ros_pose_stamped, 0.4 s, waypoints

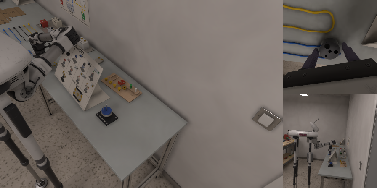R 602 356 28, 0 0 -100, 9 -100 0, 70. Base. Camera -53 -735 935, 64 29 -71, 50 -86 10
pose: {position: {x: 0.6019, y: 0.3560, z: 0.0276}, orientation: {x: 0.999, y: 0.045, z: 0.002, w: 0.001}}
gripper: {position: 0.0695}
base: {forward: 0.0000, left: 0.0000, turn_left: 0.000}

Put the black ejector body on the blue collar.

pose: {position: {x: 0.6015, y: 0.3549, z: 0.0316}, orientation: {x: 0.999, y: 0.045, z: 0.002, w: 0.001}}
gripper: {position: 0.0455}
base: {forward: -0.0001, left: -0.0001, turn_left: 0.000}
